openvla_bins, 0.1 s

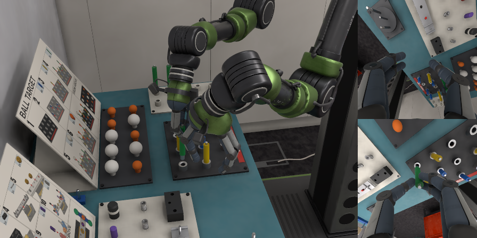R 7 29 1159, 4 80 59, 34 -57 75, 5, tips 0 -11 144, 12 11 145, -12 11 146. L 67 89 958, 4 81 59, -90 -23 37, 48, tips 0 33 146, 12 -32 147, -12 -32 147. Base. Camera 843, -4 -81 -59

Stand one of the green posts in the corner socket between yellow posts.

128 129 129 128 128 128 0 128 128 128 128 128 128 128 128 128 128 128 128 128 128 128 98 128 128 128 128 128 128 128 128 128 128 128 128
